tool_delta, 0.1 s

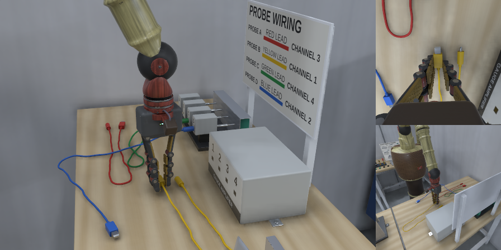R -61 482 786, 0 100 0, 92 0 39, 17. Camera 515, 0 40 92, 100 0 0

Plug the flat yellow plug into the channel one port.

R503503474500500530483
